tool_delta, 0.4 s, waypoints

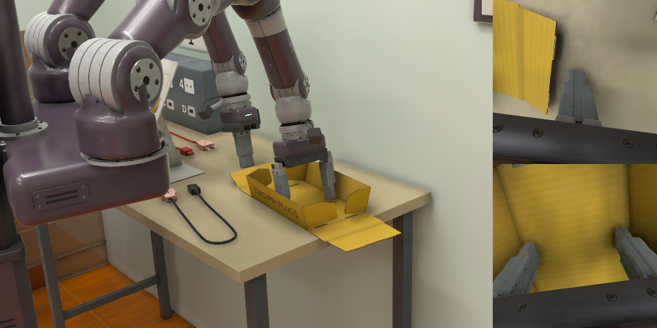R 85 558 1327, 11 98 -18, -87 0 -49, 94. L -36 550 1540, 11 97 -20, -48 23 85, 0. Base. Camera 1374, -2 34 94, 100 7 0

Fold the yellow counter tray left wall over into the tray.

R511500487499495500500 L499501500 B500500500
